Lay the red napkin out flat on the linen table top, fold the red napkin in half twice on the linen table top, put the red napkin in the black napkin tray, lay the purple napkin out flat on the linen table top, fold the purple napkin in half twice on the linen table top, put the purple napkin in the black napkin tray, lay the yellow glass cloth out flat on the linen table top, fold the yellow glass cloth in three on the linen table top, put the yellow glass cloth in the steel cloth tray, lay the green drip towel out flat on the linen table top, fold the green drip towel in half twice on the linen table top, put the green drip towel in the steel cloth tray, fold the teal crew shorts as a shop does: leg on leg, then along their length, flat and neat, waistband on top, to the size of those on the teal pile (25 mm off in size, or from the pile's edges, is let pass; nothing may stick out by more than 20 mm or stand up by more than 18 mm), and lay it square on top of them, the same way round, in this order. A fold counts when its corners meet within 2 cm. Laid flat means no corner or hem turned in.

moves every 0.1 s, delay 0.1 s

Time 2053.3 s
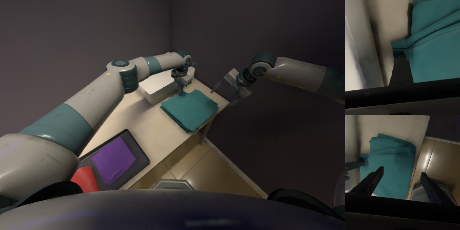C556 R563630367479595524566532432101e645562299 L511660404500600500569500428000e453574343

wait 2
L501500500
L502500501
L502500501
L502500501
hold
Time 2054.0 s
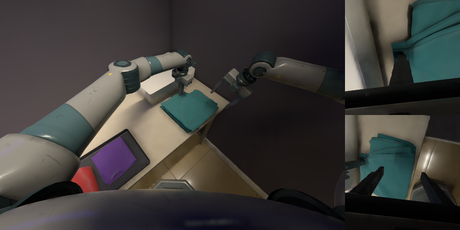C556 R563630367479595524566532432101e645562299 L512660404500600500569500428000e455574343

L501500500
hold
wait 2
L499499499
L499498499
L499495499
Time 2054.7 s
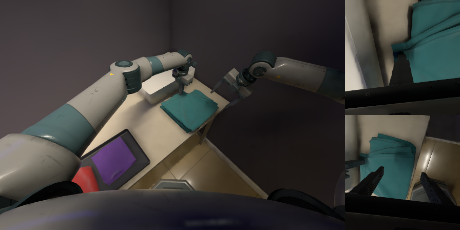C556 R563630367479595524566532432101e645562299 L513660405500600500569500428000e456574343

L499493499
L499488498
L499484498
L499479498
L499476499e502485503
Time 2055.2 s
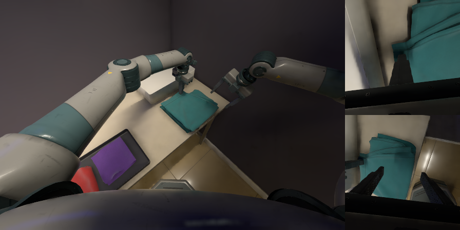C556 R562630367478595524566532432101e645562299 L513657404500600500569500428000e455573343

L499477499
L499481498
hold
L498494499
hold
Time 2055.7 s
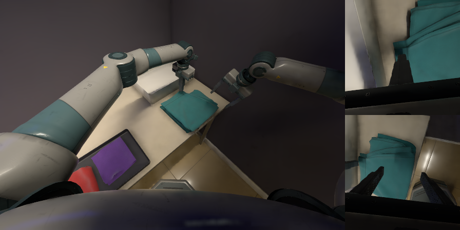C556 R563630367478595524566533432101e645562299 L513649405500600500569500428000e453568344

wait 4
L499499498
hold
hold
L494495489500500500514
L488491479500500500537
L479487465
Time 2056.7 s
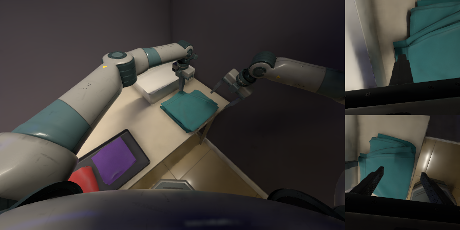C556 R562630367478595524566532432101e645562299 L512649404500600500569500428000e452567344

L473485455500500500540
L470486446499500500532e440492500
R499499499 L470487442499500500540
L472489439499500500539
L475490439499500500530
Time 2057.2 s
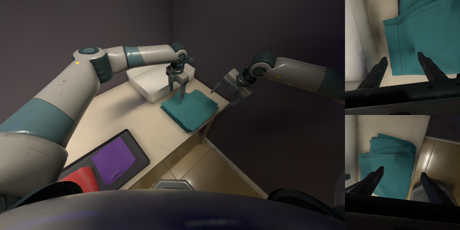C556 R563630367478595524566532432101e645562299 L503644387500600501569501428099e429564345

L479492447
L484494458e475497495
L490496473498500500500
hold
hold
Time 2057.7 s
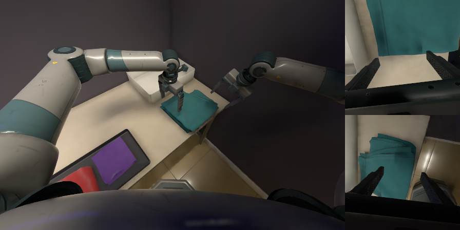C556 R563630367478595524566533432101e645562299 L496641367500600501569501428128e414563343

hold
hold
hold
L510497482
L522495465
